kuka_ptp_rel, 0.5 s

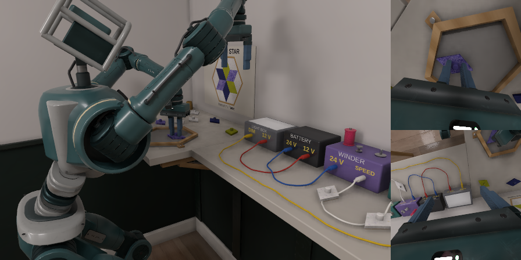R joints 133 12 -102 49 -55 115 -139, 488 -110 298, 0 0 -100, 0 100 0, 110. L joints 127 33 -117 119 -64 73 -70, 364 112 27, -1 0 -100, -59 81 1, 22. Torso joints 245. Base. Camera -94 -894 373, 46 84 -29, 87 -49 -3

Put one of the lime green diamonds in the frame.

R: PTP_REL {A1 0.01, A2 0.04, A3 0.01, A4 0.11, A5 0.01, A6 -0.04, A7 0.06}
L: PTP_REL {A1 0.72, A2 0.38, A3 0.87, A4 -0.41, A5 0.98, A6 1.05, A7 -0.73}
L: GRIP(25.6)
